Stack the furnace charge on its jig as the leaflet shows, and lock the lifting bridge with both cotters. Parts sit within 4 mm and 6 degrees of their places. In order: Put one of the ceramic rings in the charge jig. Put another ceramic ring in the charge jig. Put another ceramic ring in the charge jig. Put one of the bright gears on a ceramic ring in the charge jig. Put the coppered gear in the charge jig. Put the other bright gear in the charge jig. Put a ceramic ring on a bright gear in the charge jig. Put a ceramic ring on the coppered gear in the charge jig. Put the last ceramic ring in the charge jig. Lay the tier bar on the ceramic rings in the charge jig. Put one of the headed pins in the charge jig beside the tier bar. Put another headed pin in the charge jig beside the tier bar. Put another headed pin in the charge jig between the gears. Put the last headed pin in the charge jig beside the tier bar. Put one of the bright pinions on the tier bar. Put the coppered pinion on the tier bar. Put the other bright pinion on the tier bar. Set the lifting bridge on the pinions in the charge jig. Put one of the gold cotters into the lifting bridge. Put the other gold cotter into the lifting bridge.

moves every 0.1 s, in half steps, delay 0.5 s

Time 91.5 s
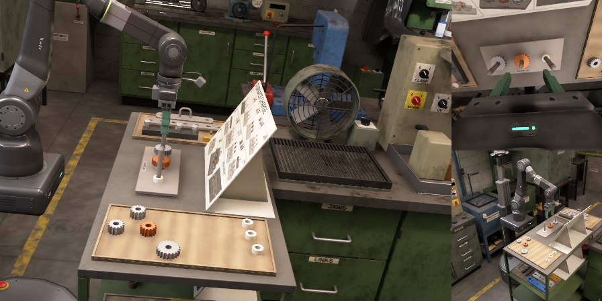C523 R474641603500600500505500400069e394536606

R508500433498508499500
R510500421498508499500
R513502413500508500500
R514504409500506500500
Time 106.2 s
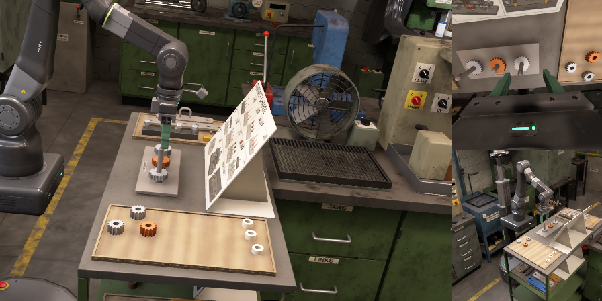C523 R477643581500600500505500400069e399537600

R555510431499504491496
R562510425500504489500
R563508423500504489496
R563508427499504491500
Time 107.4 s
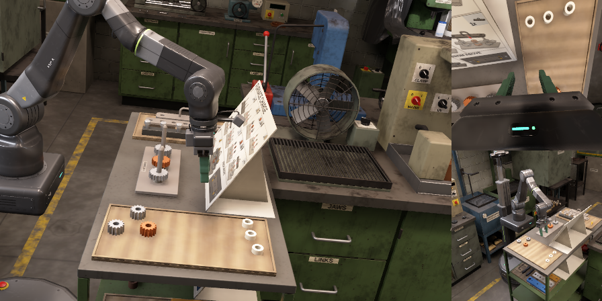C523 R511649544515599500499500400047e427552583

R566524441498502493500
R558526447498502493500
R548530456500502494500
R535532468
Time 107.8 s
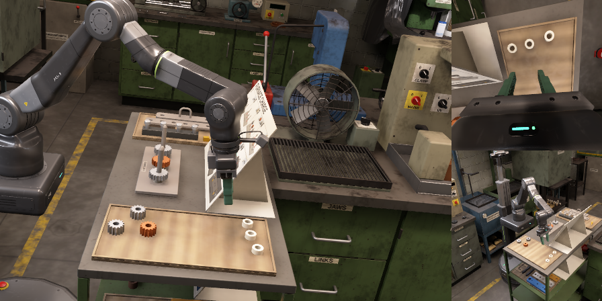C523 R527655530519598500498501400047e440565574

R522532476499500497495
R511526487
R503520497499500497500
R499512504
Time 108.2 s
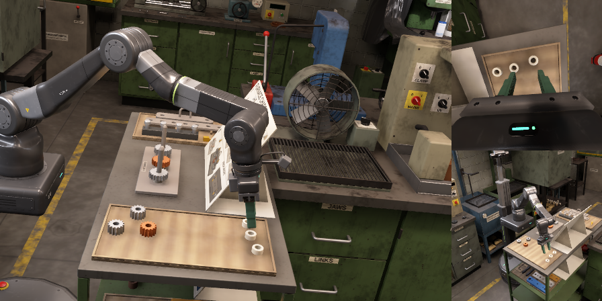C523 R540661518523597500496500400047e451581567

R496508505
hold
hold
hold
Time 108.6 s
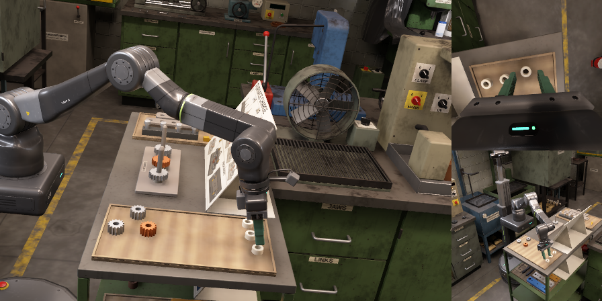C523 R544668514524597499497500400042e454587564

hold
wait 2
R499496504
hold
hold
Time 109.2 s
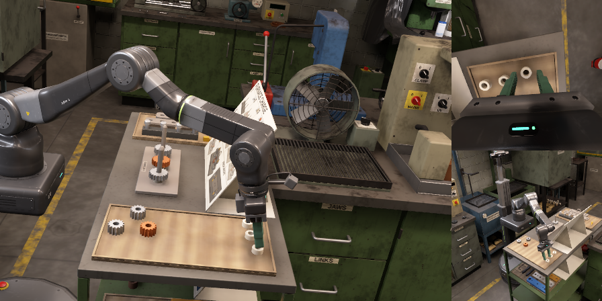C523 R544669514524597499496500400042e454587564

hold
R497502503
R497506503
R497512503
R497518503
R499520502
R499520502
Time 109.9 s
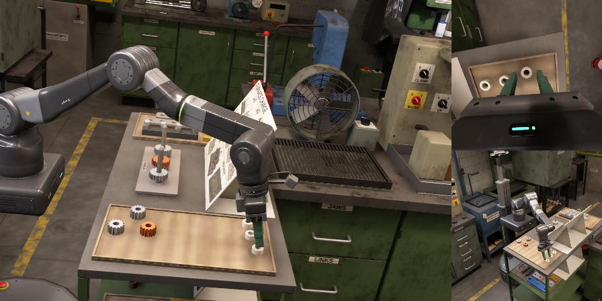C523 R544669514524597499496500400042e454587565

R499518502
R499514504
R499508504
R497504503
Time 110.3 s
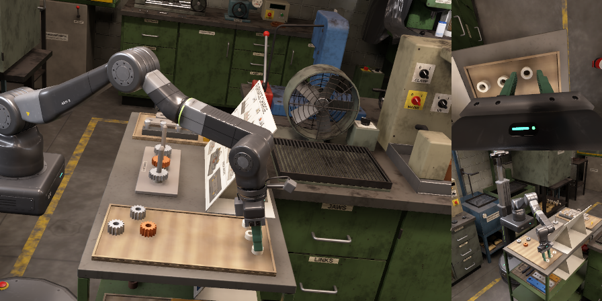C523 R544673515524597499496500400042e455588564

hold
hold
R497498501500500500477
hold
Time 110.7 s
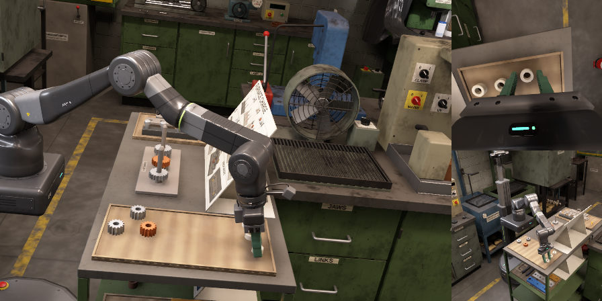C523 R544677515524597499497500400042e456590564

hold
hold
hold
hold
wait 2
